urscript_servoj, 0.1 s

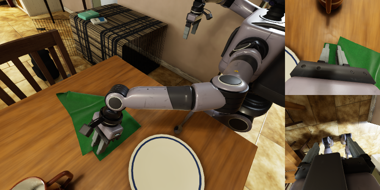R joints 103 6 -85 86 103 -97 81, 403 18 889, 0 0 -100, 0 -100 0, 94. L joints 46 99 -59 60 -101 64 54, 252 841 801, 4 48 -88, 100 -7 0, 24. Torso joints 209. Camera 39 888 1278, 42 -51 -75, -73 -68 6
servoj([1.8019, 0.1012, -1.4890, 1.4953, 1.7937, -1.6899, 1.4177]) # right
rq_move(0) # right
servoj([0.8065, 1.7350, -1.0348, 1.0386, -1.7566, 1.1170, 0.9416]) # left
rq_move(190) # left
set_torso([0.209])

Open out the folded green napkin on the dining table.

servoj([0.8017, 1.7443, -1.0563, 1.0295, -1.7238, 1.1097, 0.9351]) # left
